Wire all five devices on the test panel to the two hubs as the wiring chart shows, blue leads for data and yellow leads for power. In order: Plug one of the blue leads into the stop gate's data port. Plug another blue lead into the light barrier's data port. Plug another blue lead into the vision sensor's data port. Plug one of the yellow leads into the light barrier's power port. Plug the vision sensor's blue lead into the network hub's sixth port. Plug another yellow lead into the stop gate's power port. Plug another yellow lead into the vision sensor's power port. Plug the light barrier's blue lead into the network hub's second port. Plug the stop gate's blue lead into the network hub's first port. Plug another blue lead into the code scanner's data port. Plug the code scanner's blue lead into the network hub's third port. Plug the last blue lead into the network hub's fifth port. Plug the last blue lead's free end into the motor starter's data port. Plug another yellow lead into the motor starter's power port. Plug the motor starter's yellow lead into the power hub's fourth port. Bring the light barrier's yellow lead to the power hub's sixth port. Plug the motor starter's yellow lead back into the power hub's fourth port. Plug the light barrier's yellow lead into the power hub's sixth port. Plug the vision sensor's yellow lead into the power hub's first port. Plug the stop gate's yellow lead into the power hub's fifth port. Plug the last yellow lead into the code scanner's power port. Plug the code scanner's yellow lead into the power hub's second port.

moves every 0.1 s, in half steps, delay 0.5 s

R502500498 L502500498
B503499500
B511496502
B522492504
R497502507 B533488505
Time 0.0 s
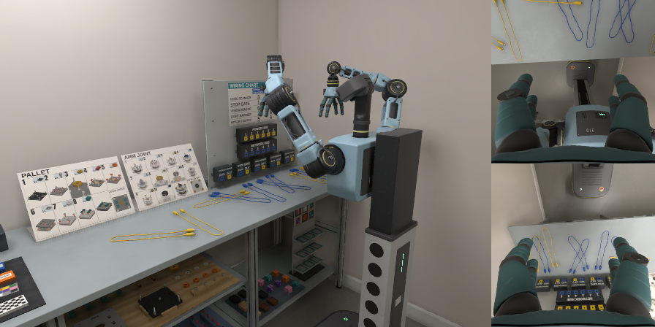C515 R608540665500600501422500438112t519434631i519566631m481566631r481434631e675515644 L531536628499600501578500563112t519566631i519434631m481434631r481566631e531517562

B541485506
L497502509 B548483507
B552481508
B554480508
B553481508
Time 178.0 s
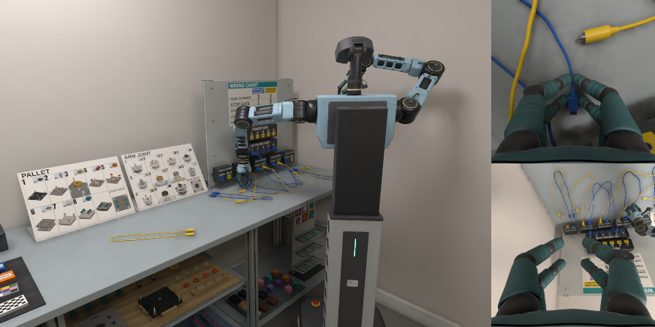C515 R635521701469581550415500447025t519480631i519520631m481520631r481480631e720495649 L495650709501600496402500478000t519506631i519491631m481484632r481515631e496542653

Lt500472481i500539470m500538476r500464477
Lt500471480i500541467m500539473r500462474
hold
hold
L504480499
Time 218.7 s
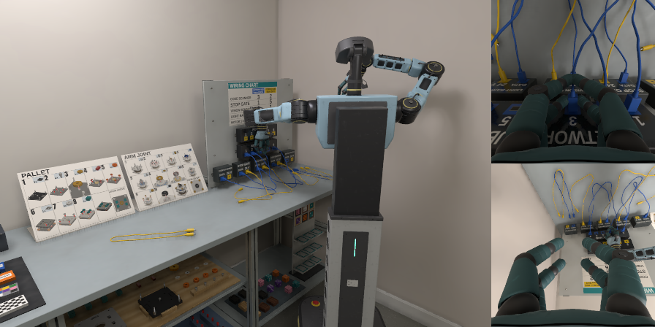C515 R635521701469581550415500447025t519480631i519520631m481520631r481480631e720495649 L524607746501600498427499432000t519504631i519495632m481487631r481512631e507545671

L513442480500502500500t500506501i500491501r500506501
L519424467500506500500m500498500r500502500
L512422449500518500500
L500432437500530500500m500501500r500499500
L485456433500540500500
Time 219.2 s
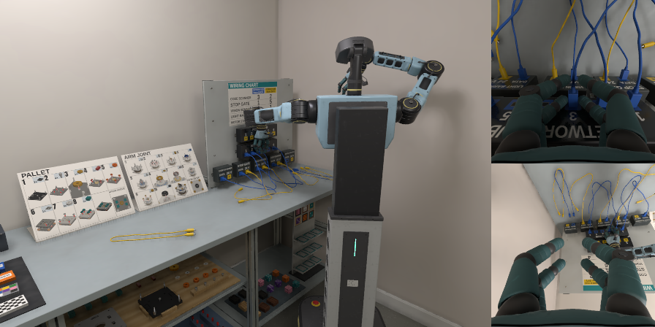C515 R635517702469581550415500447025t519480631i519520631m481520631r481480631e719494649 L523606747500600499427500432015t518517630i519486630m481483630r481517631e508545672

L476476437498544500500
L473488444498542498500
L476492449498538498500
L479494459498532500500
L484496466498524500500
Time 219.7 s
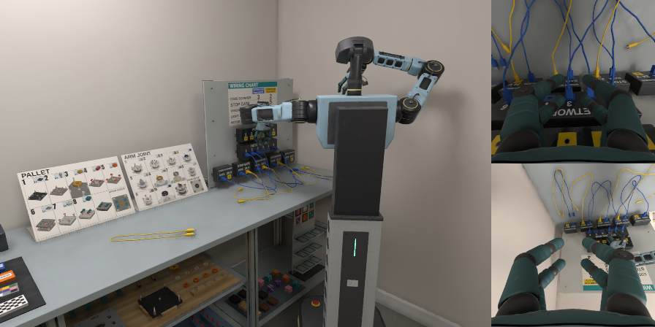C515 R635517701469581550415500447025t519480631i519520631m481520631r481480631e720494649 L524592739500600500420500441024t518520631i519480631m481480631r481521631e503541666

L492498477498514500500
hold
L499498496500502500500
hold
L502498498
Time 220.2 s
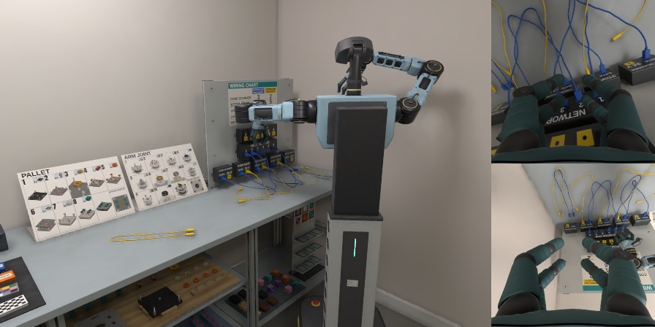C515 R634517701469581550415500447025t519480631i519520631m481520631r481480631e719494649 L519590729500600500406500465024t518520631i519480631m481480631r481520631e497538655

hold
hold
hold
R505498495
hold
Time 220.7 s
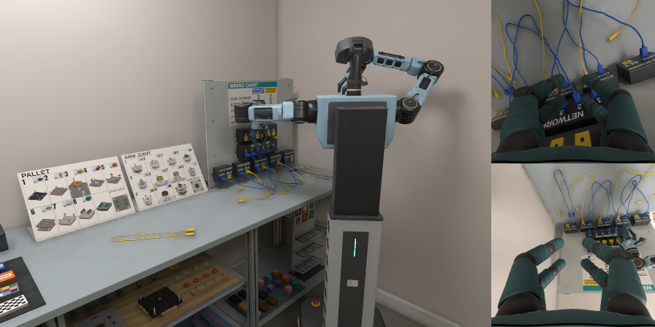C515 R634517701469581550415500447025t519480631i519520631m481520631r481480631e719494649 L518590727500600500405500469024t518520631i519480631m481480631r481520631e496537653

hold
hold
hold
B501500502
B502500510
R502500498 B504499521
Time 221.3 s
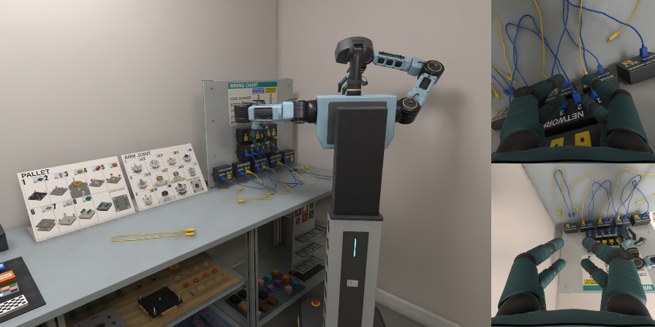C515 R635517701469581550415500447025t519480631i519520631m481520631r481480631e720495649 L518590727500600500405500469024t518520631i519480631m481480631r481520631e496537652

B507498532
B509498542
B511498551
B512497560
B514497567
B515497573
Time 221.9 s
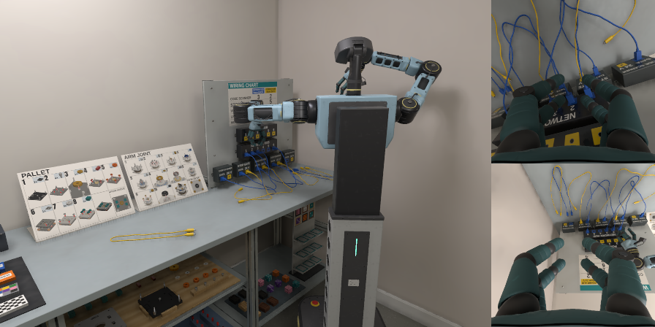C515 R631517703467581548418500443025t519480631i519520631m481520631r481480631e719495653 L513590724500600500406500465024t518520631i519480631m481480631r481520631e495537650

B517497577
B517497579
B517497580
B517497580
B517497578
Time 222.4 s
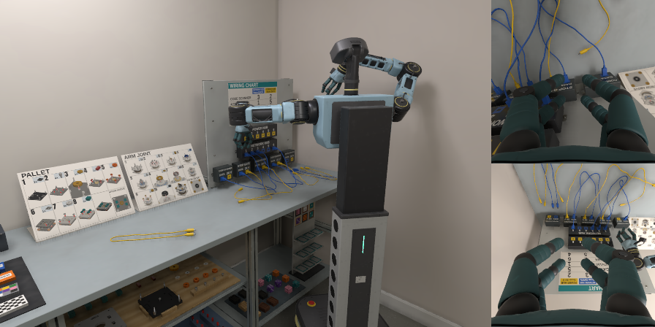C515 R612517710457581540432500427025t519480631i519520631m481520631r481480631e709495678 L492590706500600500416500446024t518520631i519480631m481480631r481520631e490537631

B516497574
B514497569
B513497563
B511498555
B510498546
